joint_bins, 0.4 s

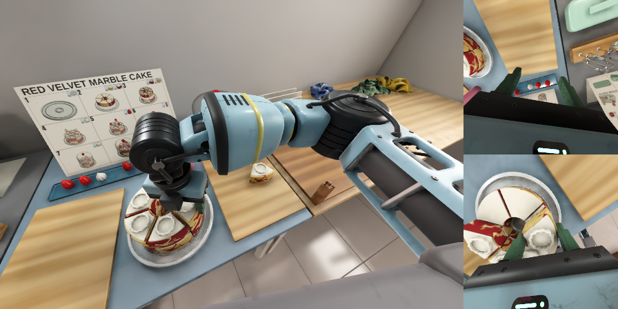R joints 122 3 -88 101 -88 91 -68, 394 70 97, -1 1 -100, -25 -97 -1, 59. L joints 124 79 -68 107 99 -114 -166, 419 458 227, 0 0 -100, 27 96 0, 75. Torso joints 358. Base. Camera 211 -12 459, 68 -10 -72, -15 -99 0

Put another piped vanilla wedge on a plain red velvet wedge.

124 127 124 126 123 125 127 124 128 128 128 128 128 128 128 175 128 128 128 128
